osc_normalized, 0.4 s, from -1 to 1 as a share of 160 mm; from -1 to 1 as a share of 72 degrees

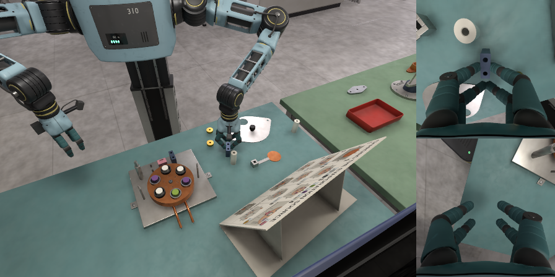R 424 -194 1029, 0 0 -100, 74 67 0, 38, tips 18 -27 131, 19 27 131, -19 28 131, -19 -27 131. L 350 319 888, 0 0 -100, -17 -99 0, 10, tips 19 13 130, 19 -14 131, -19 -4 128, -19 6 128. Base. Camera 955 197 1555, -69 5 -72, 11 99 -3

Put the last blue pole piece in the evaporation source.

[0.000, 0.000, 0.000, 0.000, 0.000, 0.000, 0.31, 0.000, 0.000, 0.000, 0.000, 0.000, 0.000, 0.000, 0.000, 0.000, 0.000, 0.000, 0.000, 0.060, -0.337, 0.230, -0.001, 0.000, 0.063, 1.00, 0.000, 0.000, 0.000, 0.000, 0.000, 0.000, 0.000, 0.000, 0.000, 0.000, 0.000, 0.000, 0.000, 0.000, 0.000]
